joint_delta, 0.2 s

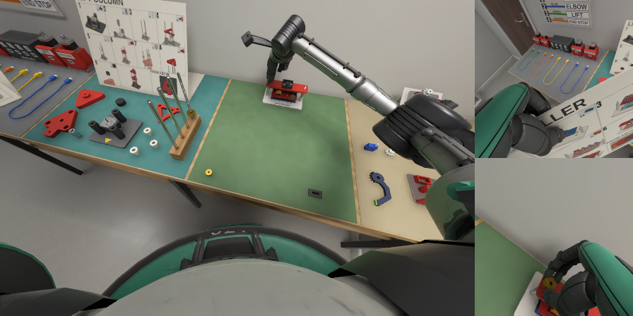R joints 66 33 -59 82 31 -77 58, 652 -192 936, 5 -1 -100, 95 -30 5, 14, tips 14 33 124, 24 61 125, 6 62 125, -10 41 57, -22 41 52. L joints 124 80 -54 65 66 -115 17, 344 626 1323, 7 -27 -96, -79 -60 11, 0, tips 15 -35 124, 20 -48 125, 4 -48 124, -12 -48 123, -28 -49 109. Torso joints 278. Base. Head -6 56. Camera 108 -7 1314, 49 -6 -87, -10 -99 1

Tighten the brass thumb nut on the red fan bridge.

R523416491422416362680486t502512497i498493498m500494498r500500499l500501499 L501498500499498499500501t501479492i499517492m501505497r500501499l500499500
